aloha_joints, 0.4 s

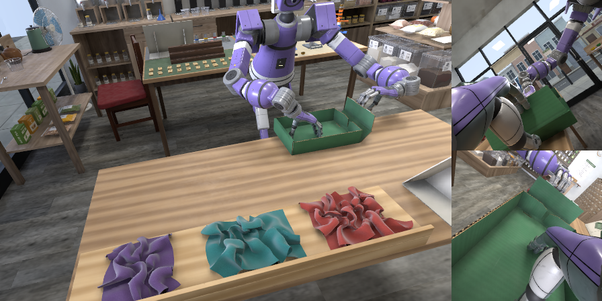R joints 88 27 -57 69 91 -75 -63, 565 -66 15, 0 2 -100, -5 100 2, 96, tips 16 -10 122, 21 106 124, 4 107 125, -12 107 121. L joints 62 42 -18 68 125 -86 -86, 521 213 86, 8 -69 -72, -8 71 -70, 50, tips 15 -14 125, 21 -79 125, 4 -79 125, -12 -80 122. Torso joints 380. Base. Camera 1519 -514 658, -82 9 -57, 16 98 -7
[1.083, 0.724, -0.311, 1.182, 2.189, -1.509, -1.493, 0.52, 0.015, -0.014, 0.125, 0.021, -0.079, 0.125, 0.004, -0.079, 0.125, -0.012, -0.080, 0.122, 1.536, 0.463, -0.999, 1.205, 1.588, -1.310, -1.100, 1.00, 0.016, -0.010, 0.122, 0.021, 0.106, 0.124, 0.004, 0.107, 0.125, -0.012, 0.107, 0.121, 0.380, 0.000, 0.000, 0.000]

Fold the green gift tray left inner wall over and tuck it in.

[1.092, 0.709, -0.320, 1.188, 2.178, -1.501, -1.483, 0.52, 0.016, -0.014, 0.124, 0.021, -0.079, 0.126, 0.004, -0.079, 0.125, -0.012, -0.081, 0.122, 1.529, 0.458, -1.005, 1.191, 1.581, -1.303, -1.102, 1.00, 0.019, -0.008, 0.122, 0.021, 0.106, 0.125, 0.002, 0.104, 0.126, -0.012, 0.107, 0.121, 0.380, 0.000, 0.000, 0.000]
